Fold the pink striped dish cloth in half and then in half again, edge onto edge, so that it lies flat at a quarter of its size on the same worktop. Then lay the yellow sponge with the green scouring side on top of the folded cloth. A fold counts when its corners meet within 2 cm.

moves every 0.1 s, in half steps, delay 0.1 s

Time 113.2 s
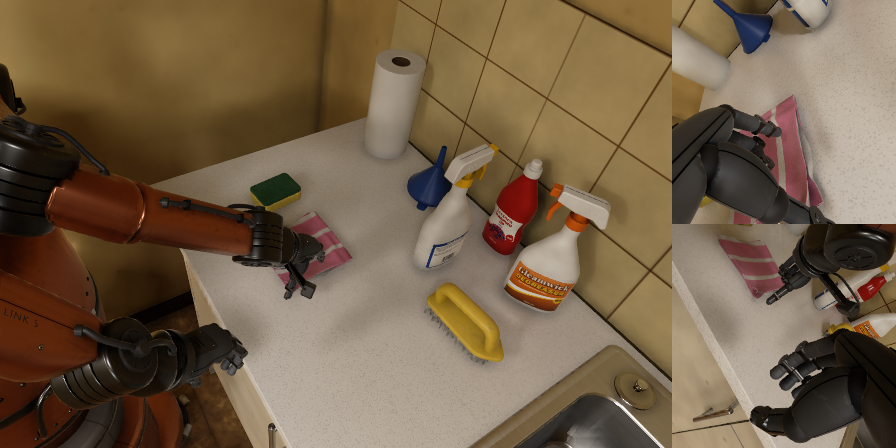C547 R471658324500600500564500577027t513519605i518559605m503559605r489559602e413551291 L501680382500600500445500416054t513506604i513414605m505463563r492466556e430588336

L500518500t500488500i500513500
L502518501t500487500i500513500
Lt500486500i500513500
L500502500t500488500i500512500
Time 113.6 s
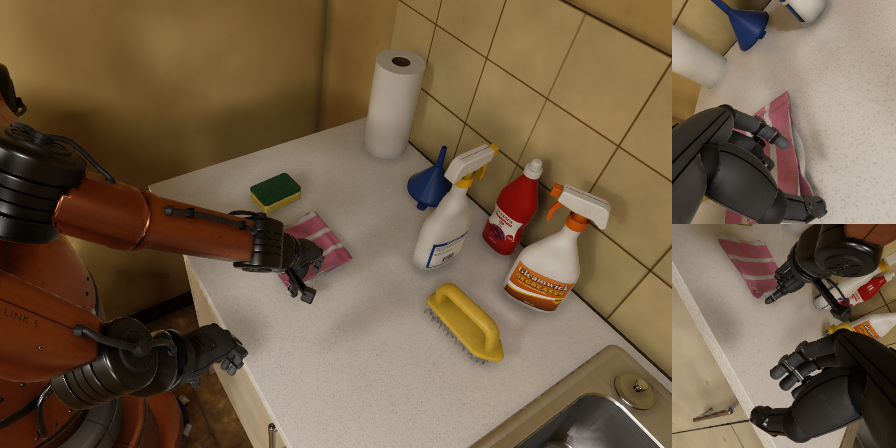C547 R471658324500600500564500577027t513519605i518559605m503559605r489559602e413551291 L501684382500600500445500416028t513488605i513432605m505463563r492466556e431590336

Lt500499500i500502500
Lt500495499i500506499m500500498r500500498
Lt500501500i500501500m500500499r500500499
L499500502t500494499i500507499m500500499r500500499
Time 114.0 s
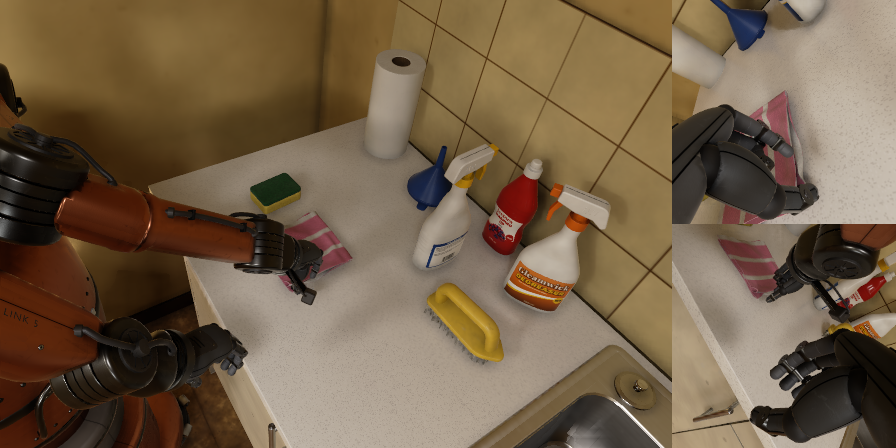C547 R471658324500600500564500577027t513519605i518559605m503559605r489559602e413551291 L501684382500600500445500416018t513482605i513440605m505463562r492466555e431590336

Lt500501500i500499500
Lt500497500i500502500m500500501r500500501
L498504499497496500500t500502501i500498501
L496516499496490502500t500495499i500504499m499500500r500500501
